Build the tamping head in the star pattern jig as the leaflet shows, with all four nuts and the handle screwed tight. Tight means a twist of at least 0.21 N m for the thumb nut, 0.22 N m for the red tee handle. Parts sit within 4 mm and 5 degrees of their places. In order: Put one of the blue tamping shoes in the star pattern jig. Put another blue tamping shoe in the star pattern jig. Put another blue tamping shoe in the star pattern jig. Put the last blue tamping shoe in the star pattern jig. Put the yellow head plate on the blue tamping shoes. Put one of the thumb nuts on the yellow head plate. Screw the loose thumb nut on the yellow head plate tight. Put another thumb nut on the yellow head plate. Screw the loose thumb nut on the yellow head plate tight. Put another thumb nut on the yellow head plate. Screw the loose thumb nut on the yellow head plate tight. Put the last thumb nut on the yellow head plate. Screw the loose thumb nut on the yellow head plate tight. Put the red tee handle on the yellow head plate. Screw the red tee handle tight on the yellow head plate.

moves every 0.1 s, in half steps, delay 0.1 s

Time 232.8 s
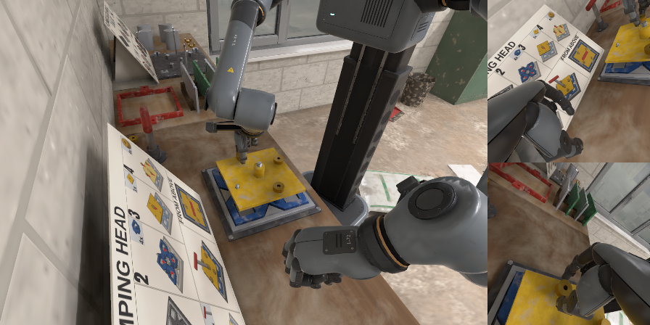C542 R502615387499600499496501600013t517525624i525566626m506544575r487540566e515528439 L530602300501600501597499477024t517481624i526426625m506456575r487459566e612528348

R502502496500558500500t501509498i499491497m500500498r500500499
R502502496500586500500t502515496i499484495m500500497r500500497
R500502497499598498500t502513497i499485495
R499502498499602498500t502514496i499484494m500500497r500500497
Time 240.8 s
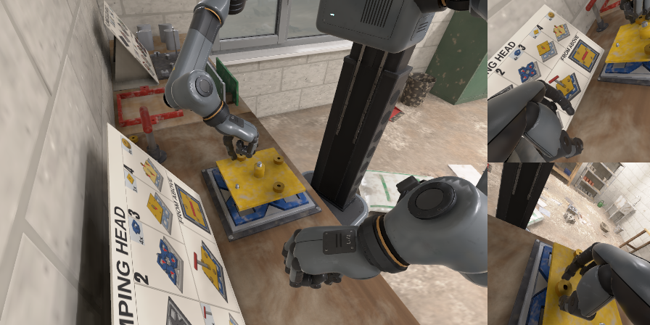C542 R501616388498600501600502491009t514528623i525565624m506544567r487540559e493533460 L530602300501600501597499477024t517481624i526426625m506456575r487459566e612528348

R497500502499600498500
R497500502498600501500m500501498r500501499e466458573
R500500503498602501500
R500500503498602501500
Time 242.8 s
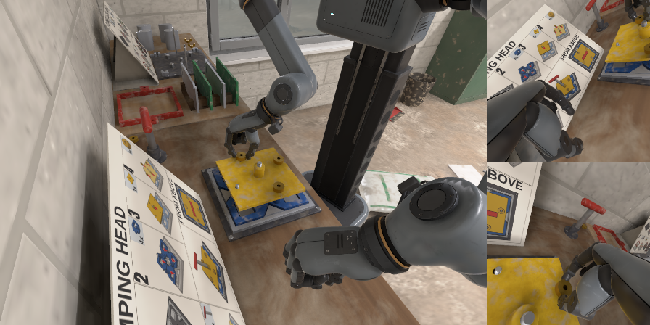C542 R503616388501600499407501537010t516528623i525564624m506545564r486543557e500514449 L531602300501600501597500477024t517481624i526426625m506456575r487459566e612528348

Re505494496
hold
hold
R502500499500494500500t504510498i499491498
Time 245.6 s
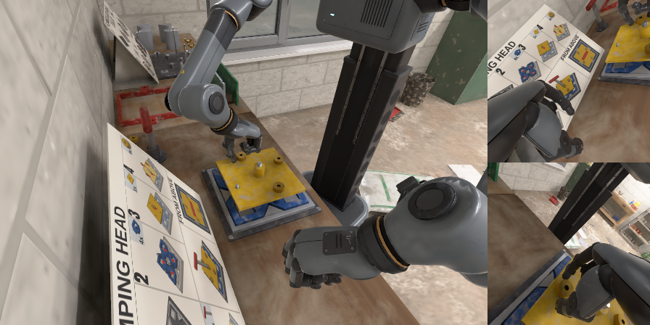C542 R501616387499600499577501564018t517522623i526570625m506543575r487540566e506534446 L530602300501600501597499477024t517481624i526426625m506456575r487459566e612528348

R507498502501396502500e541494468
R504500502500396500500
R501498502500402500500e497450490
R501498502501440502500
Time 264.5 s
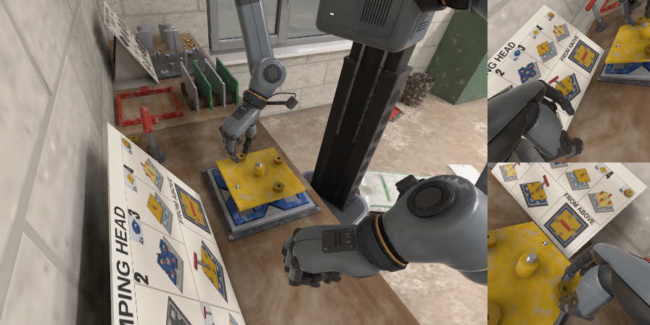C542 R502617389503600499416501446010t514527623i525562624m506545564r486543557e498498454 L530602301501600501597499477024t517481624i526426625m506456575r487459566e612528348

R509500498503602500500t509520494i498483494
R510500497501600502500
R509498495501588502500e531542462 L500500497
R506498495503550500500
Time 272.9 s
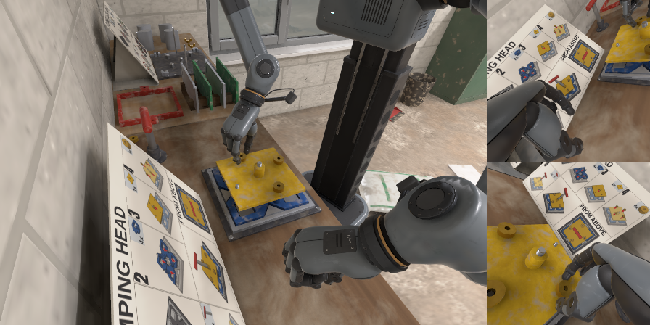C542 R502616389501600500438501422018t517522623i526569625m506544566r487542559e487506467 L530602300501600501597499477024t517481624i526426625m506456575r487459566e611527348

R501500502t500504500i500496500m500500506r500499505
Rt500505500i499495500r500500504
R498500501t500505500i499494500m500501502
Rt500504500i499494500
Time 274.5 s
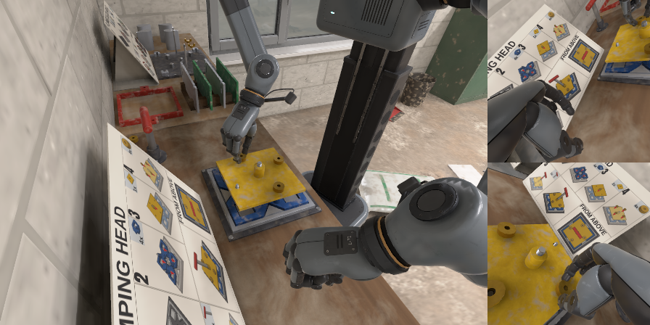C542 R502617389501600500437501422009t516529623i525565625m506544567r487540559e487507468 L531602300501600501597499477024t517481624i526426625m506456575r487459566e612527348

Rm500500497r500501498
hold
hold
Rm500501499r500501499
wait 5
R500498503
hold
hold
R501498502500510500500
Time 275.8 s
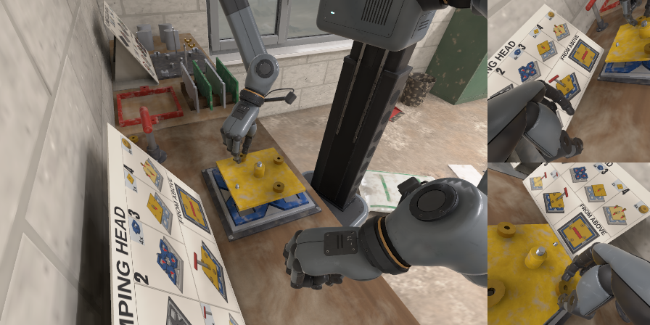C542 R502617389501600500438501422009t516529623i525565625m506545564r487542557e487507468 L531602300501600501597499477024t517481624i526426625m506456575r487459566e612527348

R503498500500520500500
R503498500500522500500
R501496502500524500500
R500496503500524500500
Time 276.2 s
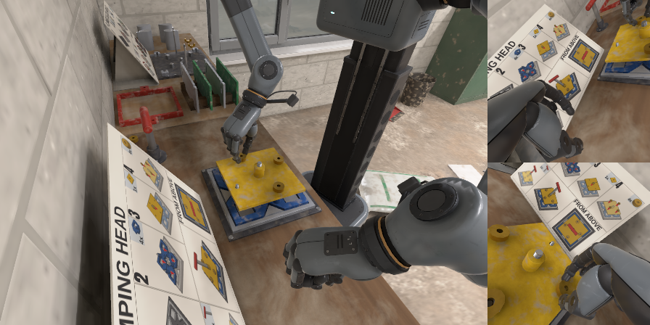C542 R503617389501600500430501429009t515529623i525564625m506545564r487542557e487508466 L531602300501600501597499477024t517481624i526426625m506456575r487459566e612527348

R500498503500524500500t508525491i498474489r500501500
R500498503500524500500e510500484
R500496503500524500500
R500496503501524502500
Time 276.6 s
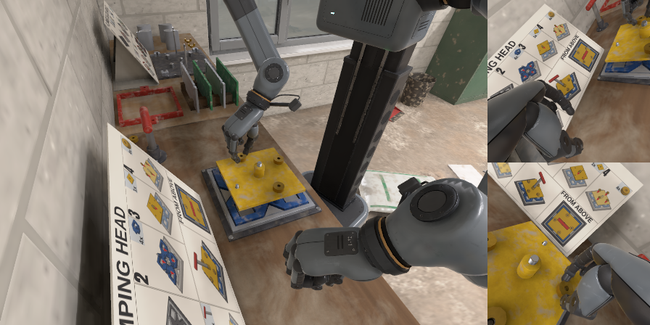C542 R503617388502600500418501443008t512530623i525563625m506545564r486542557e489509463 L531602300501600501597499477024t517481624i526426625m506456575r487459566e612528348

R500498503501526502500 L497496502
R500498503500526500500t512525491
R499498506500524500500
R501498504500518500500
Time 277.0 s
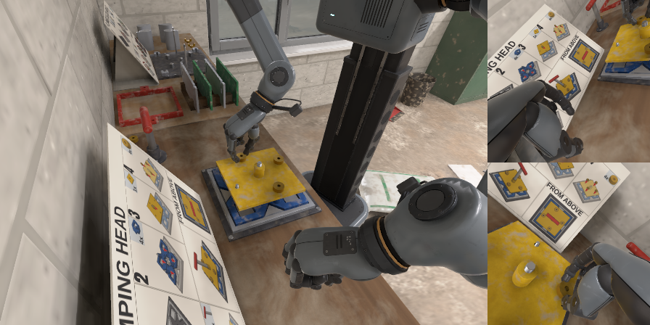C542 R503617388501600500409501458007t510530622i525563624m506545564r486543557e490511461 L530602300501600501597499477024t517481624i526426625m506456575r487459566e612528348

R501498502500514500500 L503498500
R502498503500510500500t515525491
R502498503500510500500
R501498502502510499500
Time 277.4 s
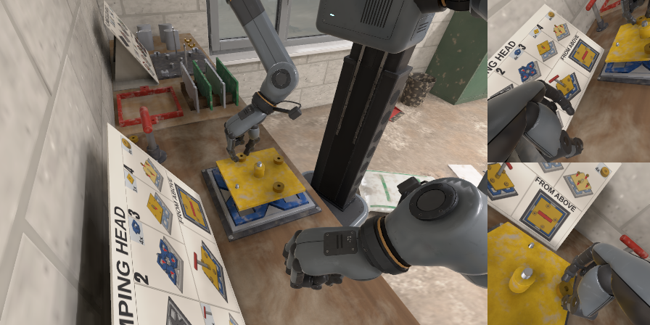C542 R503617388501600499405501470007t510530622i525563624m506545564r486543557e491512459 L531602300501600501597499477024t517481624i526426625m506456575r487459566e612528348

R501498502502510499500
R501498504500510500500
R501498504500510500500t516525491e505498493
R502498503500510500500
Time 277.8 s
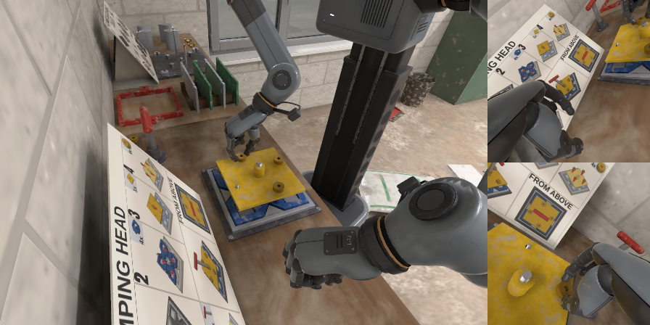C542 R503617388501600499403501475007t511530622i525563624m506545564r486543557e492513459 L531602300501600501597499477024t517481624i526426625m506456575r487459566e612528348

R501498502500510500500
R501500502500498500500t517526490
hold
hold
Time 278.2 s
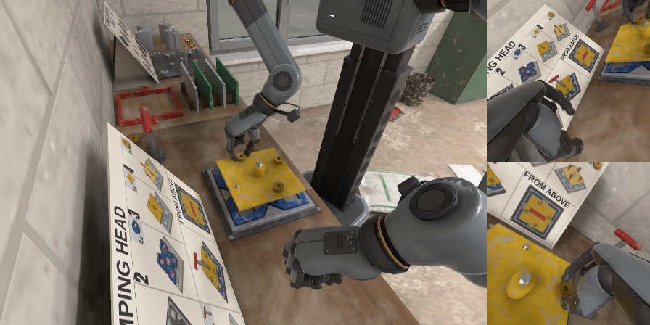C542 R503617388501600499402501479008t511530623i525563624m506545564r486543557e492512458 L531602300501600501597499477024t517481624i526426625m506456575r487459566e612528348

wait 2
Rt511520494i498480492
Rt504507499i499493498
Rt500499500i500501500
Rt500499500i500501500
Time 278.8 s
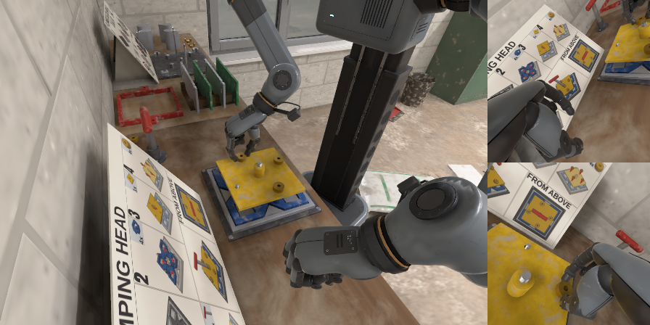C542 R503617388501600499403501476009t512529623i525564625m506545564r486543557e492512458 L531602300501600501597499477024t517481624i526426625m506456575r487459566e612528348

Rt501498500i500502500
Rt501498500i500501500
Rt502493500i501505500m500500502r500499501
Rt503491500i501509500m500499505r500499505
R500498500t503493501i501509500m500498507r500497507
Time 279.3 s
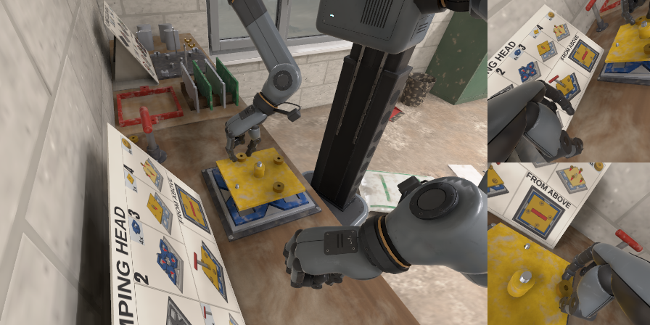C542 R503617388501600499403501477014t513525623i525568625m506545564r486543557e492512458 L531602300501600501597499477024t517481624i526426625m506456575r487459566e612528348

Rt503496501i501504500m500499507r500498507
R498494501t502499500m500500506r500499505
R497472502i500498500r500500503
R489446506500496500500
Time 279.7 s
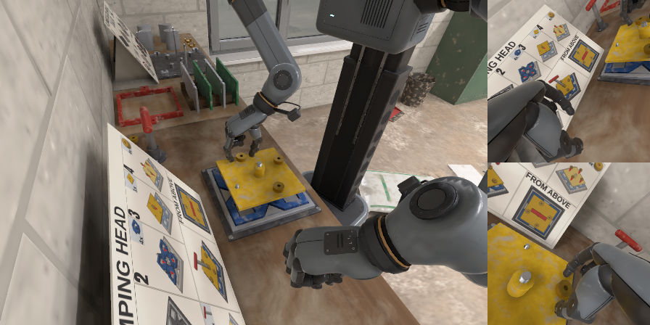C542 R503616388501600499403501477024t516518624i526575625m506543572r487540565e492512458 L531602300501600501597499477024t517481624i526426625m506456575r487459566e612528348

R462434517501482504500m500500501r500500501e480444546
R436434528501466507500e475438568
R423436535501460507500e473438588
R419438539502458509500e477446597
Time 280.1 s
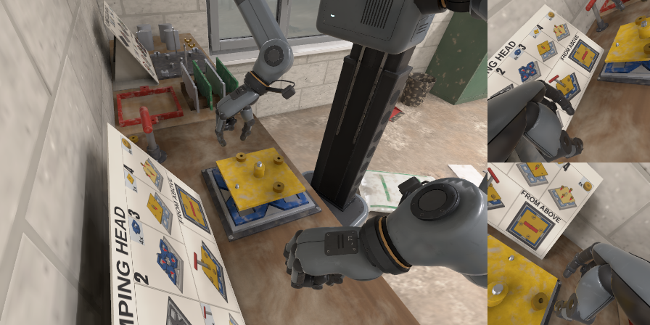C542 R495603392498600499407498464023t517519623i526574625m506544574r487540566e488501468 L531602300501600501597500477024t517481624i526426625m506456575r487459566e612528348

R419448539503458508500e478470604
R413456538503458508500e480494610
R408470542505458509500e485510606
R404482543505458509500e492514596
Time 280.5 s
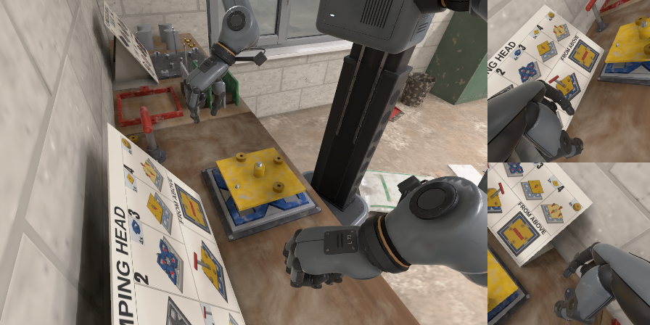C542 R479592399493600500421494439023t517519623i526574625m506544575r487540566e483494491 L531602300501600501597499477024t517481624i526426625m506456575r487459566e612528348

R402492544505458509500e496520582
R402498544506460508500
R402500544506460508500e506492531
R403500541506460508500e507480509
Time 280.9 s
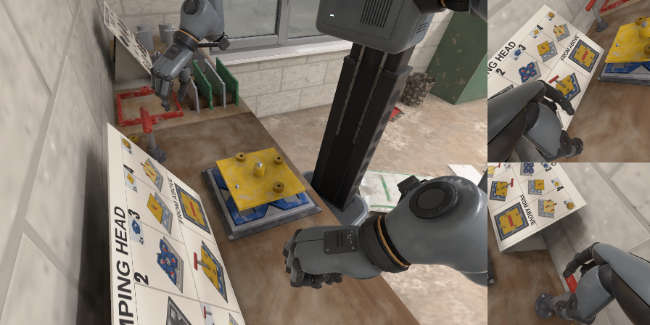C542 R454589410485599500448493415023t517519623i526574625m506544575r487540566e481497509 L531602300501600501597499477024t517481624i526426625m506456575r487459566e612528348

R404500540507460509500e507474487
R405500542507460509500
R418498535506466508500e502486468
R437500527507474505500e495512484 L500500500
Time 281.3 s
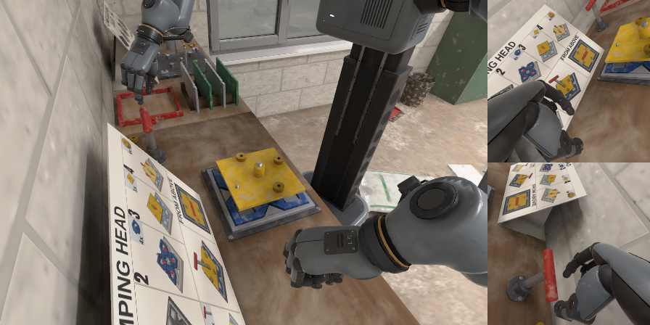C542 R434589419479598500474495404023t517519623i526574625m506544575r487540566e483492506 L531602300501600501597499477024t517481624i526426625m506456575r487459566e612528348

R448510528507478502500e489530493
R450528527505480503500e486546496
R453546522504482505500e482564494
R468558515504488502500e486572501
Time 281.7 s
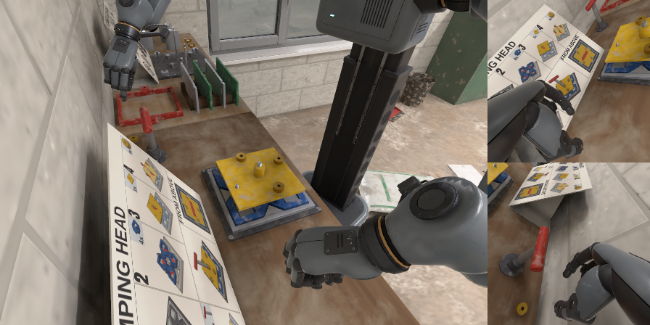C542 R418592426475597500496499400023t517519623i526574625m506544575r487540566e481497503 L531602300501600501597499477024t517481624i526426625m506456575r487459566e612528348

R485560507501494502500e489568506
R497558502e492558503
R500556500e496548498
R500558500e497548492
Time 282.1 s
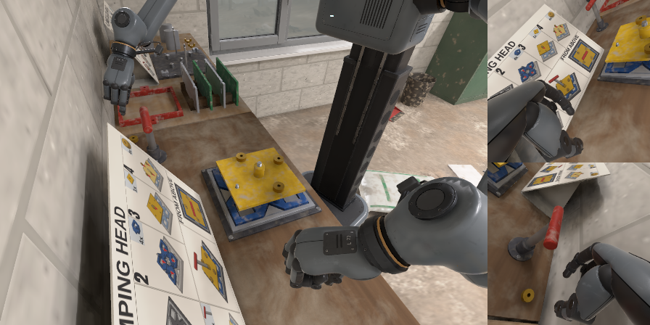C542 R414605428474596500502501400023t517519623i526574625m506544575r487540566e478512503 L531602300501600501597499477024t517481624i526426625m506456575r487459566e612528348

R499558498e497550490
R502556499
R500548500
R500530500
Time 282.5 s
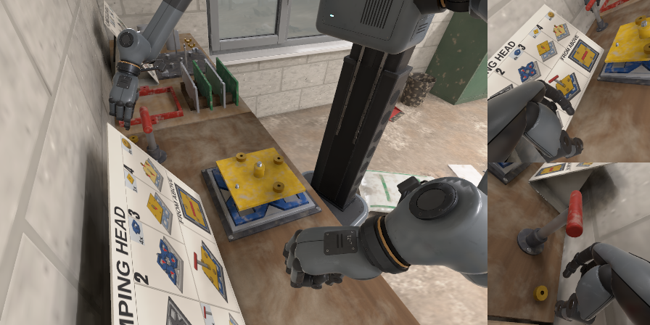C542 R414618428474596500502501400023t517519623i526574625m506544575r487540566e478522501 L531602300501600501597499477024t517481624i526426625m506456575r487459566e612528348

R502512499
hold
hold
hold
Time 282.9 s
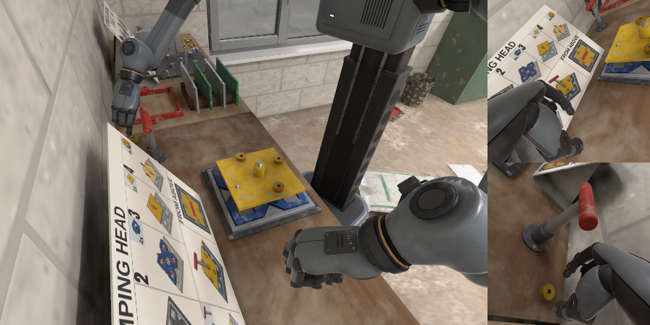C542 R414622428473596500502501400023t517519623i526574625m506544575r487540566e478526500 L531602300501600501597499477024t517481624i526426625m506456575r487459566e612528348

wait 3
R498524501
R497546502
R498550501502498499500
R497538500
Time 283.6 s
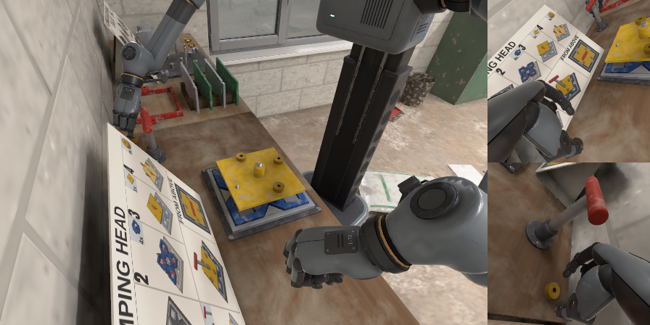C542 R413627428473596500502501400023t517519623i526574625m506544575r487540566e479531499 L531602300501600501597499477024t517481624i526426625m506456575r487459566e612528348

R500522500
hold
hold
hold
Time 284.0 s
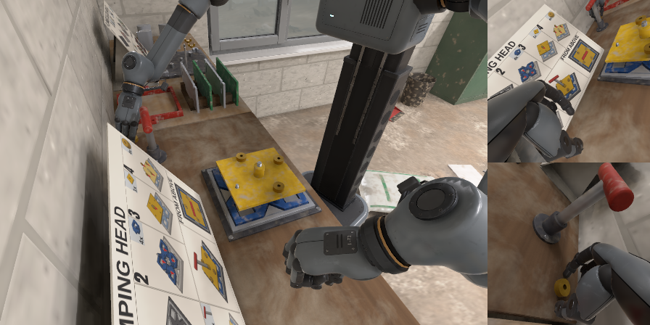C542 R413632428474596501503501400023t517519623i526574625m506544575r487540566e480536496 L531602300501600501597499477024t517481624i526426625m506456575r487459566e612528348

Rt500502500i500497500
Rt500504500i499495500
hold
Rt500504500i499495500
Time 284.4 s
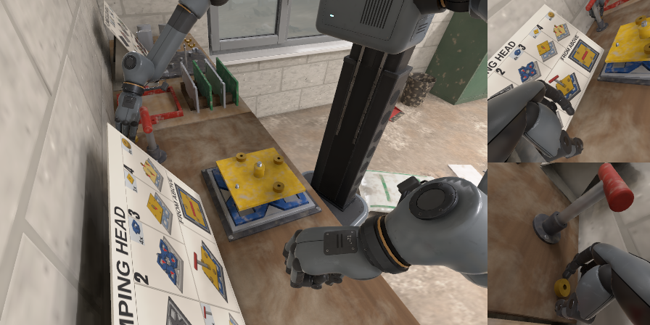C542 R413632428474596501503501400021t517520623i526571625m506544575r487540566e480536496 L531602300501600501597499477024t517481624i526426625m506456575r487459566e612528348

Rt500503500i499495500
Rt500503500i499495500
Rt500503501i499494500
Rt500504501i500499500
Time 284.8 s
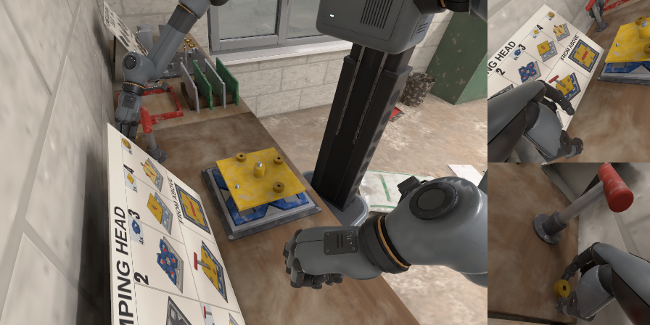C542 R413632428474596501503501400014t517524623i525565625m506544575r487540566e480536496 L531602300501600501597499477024t517481624i526426625m506456575r487459566e612528348

Rt501502500i500496499
Rt501508498i499491497m500500498r500500498
Rt502514496i499484495m500500497r500500497
Rt502515496i499485495
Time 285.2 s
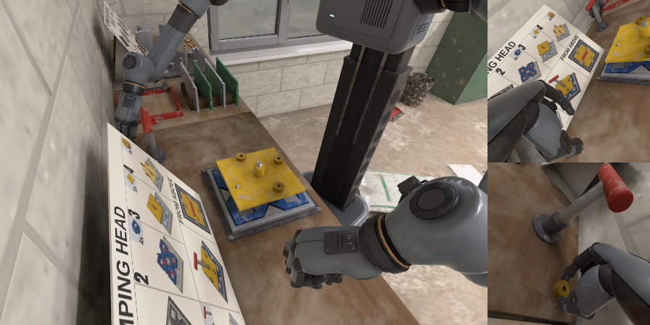C542 R413632428474596501503501400012t517525624i525564625m506544574r487540566e480536496 L531602300501600501597499477024t517481624i526426625m506456575r487459566e612528348

Rt502516496i498483495m500500497r500500497
Rt503516496m500500497r500500497
R502496499i499484494m500500497
R500480500m500500497r500500497
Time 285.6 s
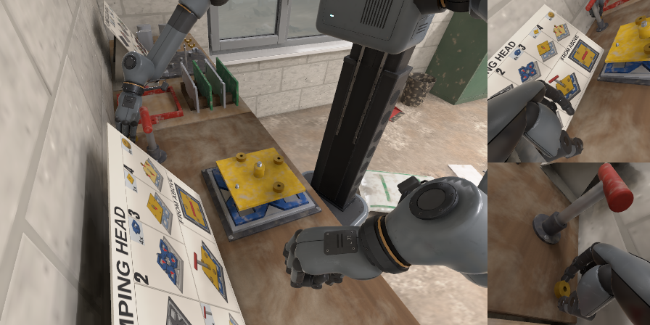C542 R413632428474596501503501400010t514526623i525562625m506544570r487540562e480536496 L531602300501600501597499477024t517481624i526426625m506456575r487459566e612528348

R500462500
R501448502t505516496m500500497r500501497
R501442502
R501442502m500500497r500501498
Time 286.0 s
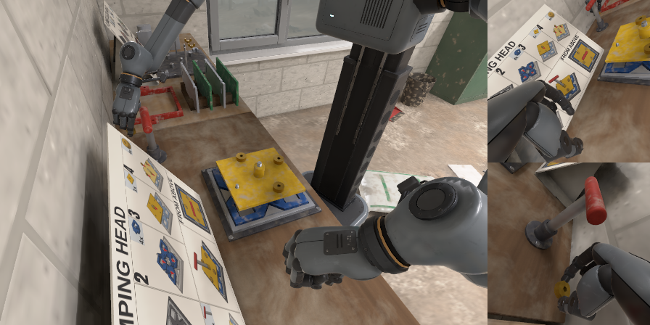C542 R413623428473596500503501400010t515526623i525562625m506544566r487541559e479529499 L531602300501600501597499477024t517481624i526426625m506456575r487459566e612528348

R500444500
R500444500
R500442500m500501499r500501499
R500444500
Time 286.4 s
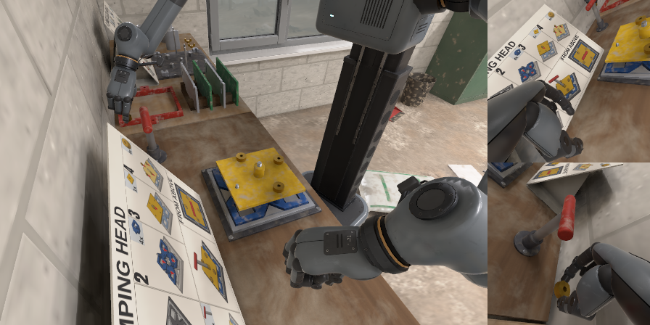C542 R413611428473596500503501400010t515526623i525562625m506544564r487541557e478519502 L531602300501600501597499477024t517481624i526426625m506456575r487459566e612528348

R500442500
R503440498
R509440493500496500500e505468516
R528444480502488499500e504474512
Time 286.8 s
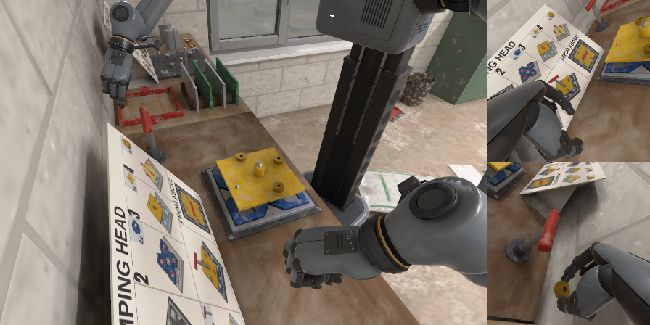C542 R414598427473596500503501400011t515526623i525562625m506545564r486542557e479509504 L531602300501600501597499477024t517481624i526426625m506456575r487459566e612528348

R546452468502482496500
R561468452502476496500
R574488439502470496500
R583498434501466494500t506517496r500501500
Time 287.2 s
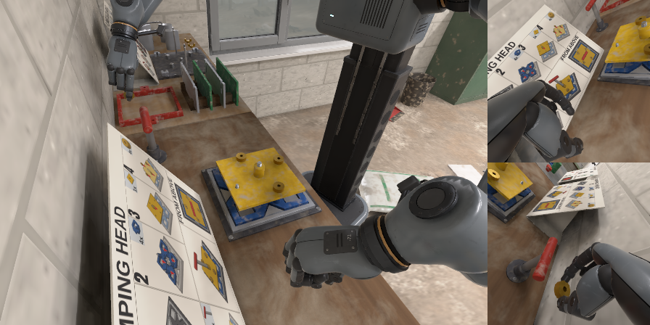C542 R425589419475597497519502402011t515526623i525562625m506545564r486542556e480504505 L531602300501600501597499477024t517481624i526426625m506456575r487459566e612528348

R584500436501466494500
R584500436500466497500
R584500439500466497500
R584500439499468498500
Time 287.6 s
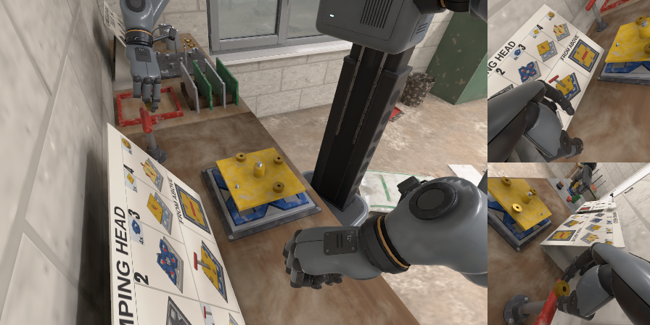C542 R443589405479597492544502410011t517526624i525562625m506545564r486543556e480503498 L531602300501600501597499477024t517481624i526426625m506456575r487459566e612528348

R583500437499468498500
R583500437499466498500
R581502438499466498500
R584510439499466498500e511510443
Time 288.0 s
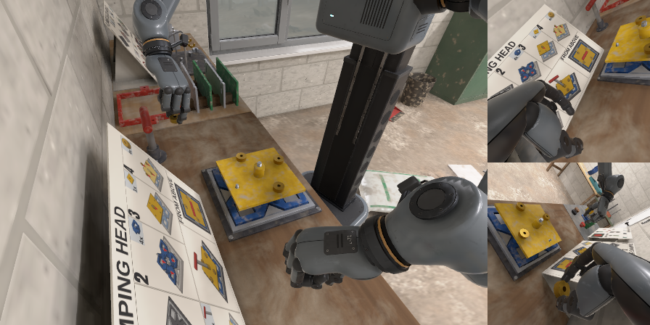C542 R462590391483598487565501424011t517526624i525562625m506545564r486543556e480505488 L531602300501600501597499477024t517481624i526426625m506456575r487459566e612528348

R581520438497466500500
R580530439496466501500
R576540442497466502500
R572546446497466502500
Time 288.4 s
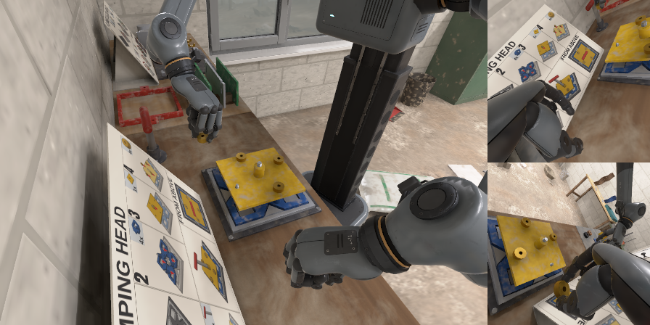C542 R480595377487597481583500444011t517526624i525562625m506545564r486543556e483509475 L531602300501600501597499477024t517481624i526426625m506456575r487459566e612528348

R571552449497468502500
R564548452496472501500
R555542459497476502500
R536538474497484502500
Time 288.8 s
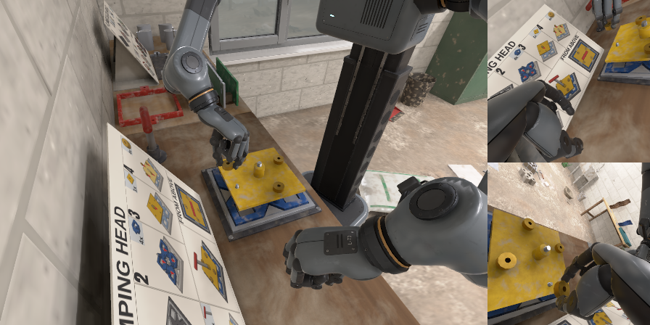C542 R495606365491597476594500465011t517526624i525562625m506545564r486543556e490521461 L531602300501600501597499477024t517481624i526426625m506456575r487459566e612528348

R516532488498492501500
R505518496t503517495i499485495
hold
hold
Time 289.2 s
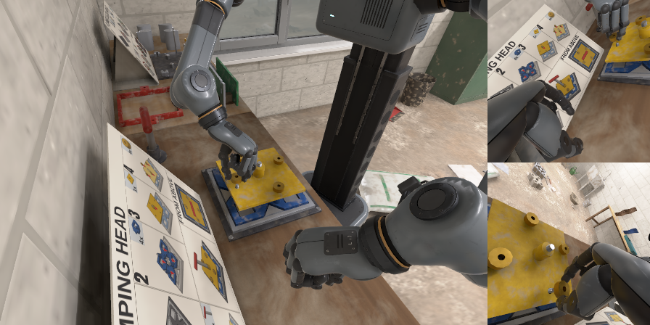C542 R498611363492596475596501470011t516526624i525562625m506545564r486543556e495527456 L531602300501600501597499477024t517481624i526426625m506456575r487459566e612528348

hold
hold
R501504502500498500500
R503508500
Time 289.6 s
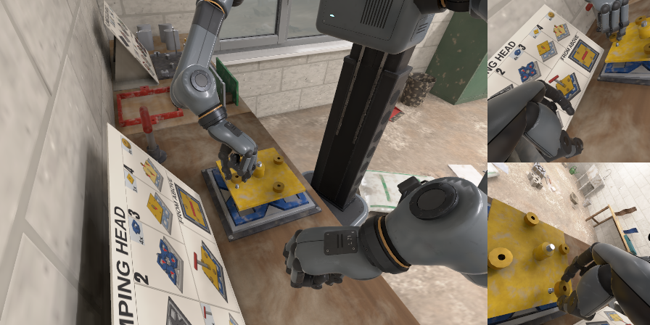C542 R498611363491596475595501470010t516527623i525563625m506545564r486543556e494527456 L531602300501600501597499477024t517481624i526426625m506456575r487459566e612528348

R503508500
R501508502
R501508502
R500508500
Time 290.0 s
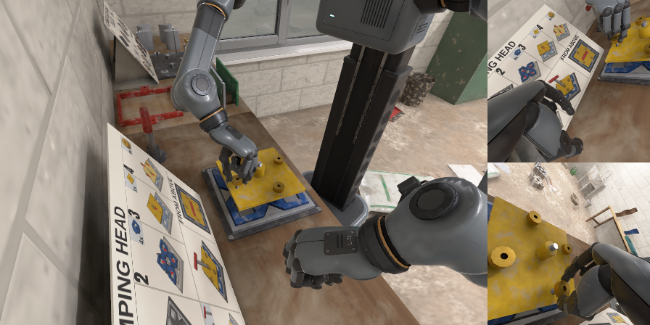C542 R499613363492596475596501471010t516527623i525563625m506545564r486543556e495529455 L531602300501600501597499477024t517481624i526426625m506456575r487459566e612528348

R500508500
R502506499
R502506499
R502504499
